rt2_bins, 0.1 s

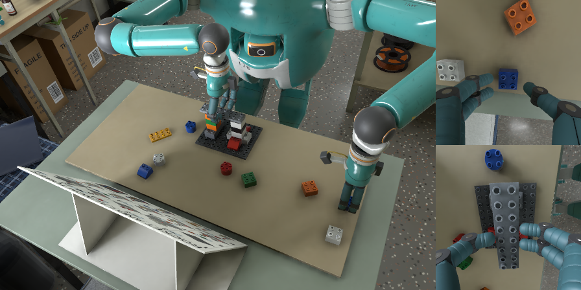R 401 -13 98, -1 2 -100, -100 6 1, 31, tips 0 -26 129, 12 22 130, -12 22 131. L 525 355 52, 0 0 -100, -100 0 0, 43, tips 0 31 145, 12 -30 147, -12 -29 147. Base. Camera 1056 305 784, -59 -31 -75, -38 92 -8

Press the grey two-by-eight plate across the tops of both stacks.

0 128 128 130 128 128 128 175 128 131 128 128 125 128 128 125 128 128 128 128 128 128 128 167 128 128 128 128 128 128 128 128 128 128 128 128
